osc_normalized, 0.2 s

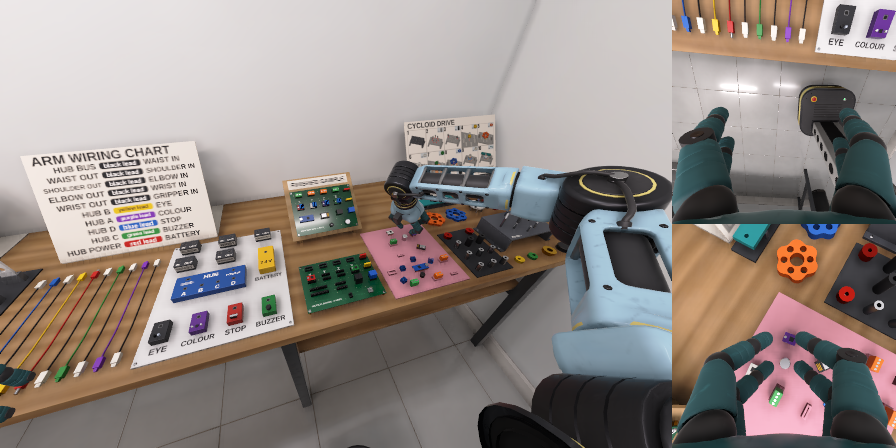R 555 -434 863, 21 -45 -87, -90 -43 0, 22, tips 19 -19 131, 19 20 131, -19 19 131, -19 -19 131. L 333 359 991, 0 0 -100, 0 -100 0, 112, tips 19 66 131, 19 -66 131, -19 -66 131, -19 66 131. Base. Camera 133 -31 1302, 72 -27 -63, -35 -94 0

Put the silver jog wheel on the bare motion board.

[0.002, -0.004, -0.001, 0.000, 0.000, 0.000, 0.60, 0.000, 0.000, 0.000, 0.000, 0.000, 0.000, 0.000, 0.000, 0.000, 0.000, 0.000, 0.000, 0.000, 0.000, 0.000, 0.000, 0.000, 0.000, -1.00, 0.000, 0.000, 0.000, 0.000, 0.000, 0.000, 0.000, 0.000, 0.000, 0.000, 0.000, 0.000, 0.000, 0.000, 0.000]
